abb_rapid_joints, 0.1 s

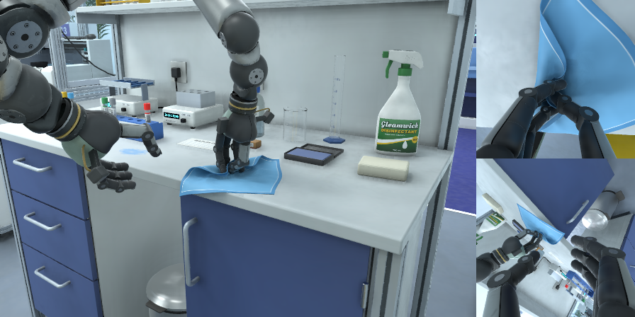R joints 113 -6 -119 114 -7 -15 -28, 330 291 956, 1 78 -62, -61 -49 -63, 50, tips 0 -35 145, 23 33 146, 0 33 146, -23 33 146. L joints -31 131 -9 108 -52 24 -80, 352 543 878, -25 9 -96, 90 -34 -27, 0, tips 0 0 143, 23 7 143, 0 -14 150, -23 4 144. Torso joints 681. Camera 847 -145 1176, -54 78 -31, 82 57 0
T_ROB_R: MoveAbsJ [113.3,-5.8,-118.9,114.0,-6.8,-14.9,-28.1], vmax, fine, tool0;
T_ROB_R: g_MoveTo 49.8;
T_ROB_R: Set_thumb [0.0,-34.9,144.9];
T_ROB_R: Set_index [23.0,32.7,146.3];
T_ROB_R: Set_middle [0.0,32.7,146.3];
T_ROB_R: Set_ring [-23.0,32.6,146.3];
T_ROB_L: MoveAbsJ [-30.5,131.3,-9.5,108.1,-52.4,24.4,-80.1], vmax, fine, tool0;
T_ROB_L: g_MoveTo 0.0;
T_ROB_L: Set_thumb [0.0,0.2,143.3];
T_ROB_L: Set_index [23.0,7.4,143.2];
T_ROB_L: Set_middle [0.0,-14.0,149.7];
T_ROB_L: Set_ring [-23.0,3.6,144.0];
Set_torso [681.1];

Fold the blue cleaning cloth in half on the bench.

T_ROB_R: MoveAbsJ [109.4,-11.1,-121.1,112.2,-1.2,-22.0,-43.0], vmax, fine, tool0;
T_ROB_R: g_MoveTo 50.1;
T_ROB_R: Set_thumb [0.0,-34.8,144.9];
T_ROB_R: Set_index [23.0,33.0,146.1];
T_ROB_R: Set_middle [0.0,33.0,146.1];
T_ROB_R: Set_ring [-23.0,33.0,146.1];
T_ROB_L: MoveAbsJ [-29.5,131.8,-11.1,111.0,-51.1,21.3,-85.0], vmax, fine, tool0;
T_ROB_L: Set_thumb [0.0,-9.6,138.1];
T_ROB_L: Set_index [23.0,6.8,143.7];
T_ROB_L: Set_middle [0.0,2.9,143.7];
T_ROB_L: Set_ring [-23.0,3.7,144.0];
